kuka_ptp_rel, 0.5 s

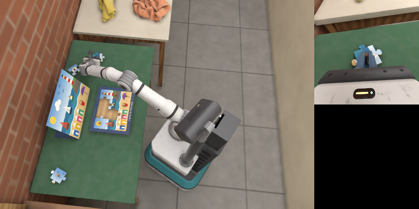R joints -5 62 58 -64 58 -74, 846 -97 28, 35 -73 -59, -90 -43 1, 10. Torso joints 349. Base. Camera -77 502 1560, 21 -33 -92, -82 -57 1

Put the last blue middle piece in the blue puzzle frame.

PTP_REL {A1 0.62, A2 -12.12, A3 17.17, A4 -6.74, A5 -13.49, A6 -0.91}
GRIP(0.2)
